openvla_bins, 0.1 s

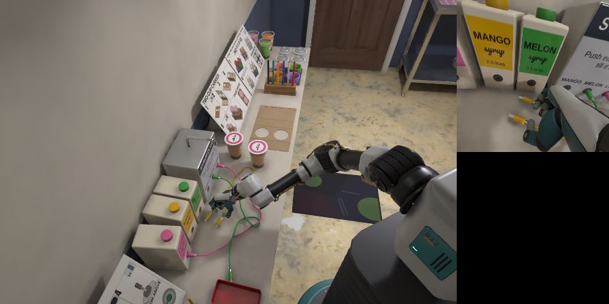R -36 267 1212, -14 88 45, -84 -35 41, 11, tips 17 28 106, 18 66 108, 6 43 74, -10 40 66, -21 39 60. Base. Camera 1099, -10 -67 -74

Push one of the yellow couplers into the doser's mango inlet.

128 134 129 129 128 127 31 128 128 128 128 128 128 128 128 128 128 128 128 128 128 128 128 128 128
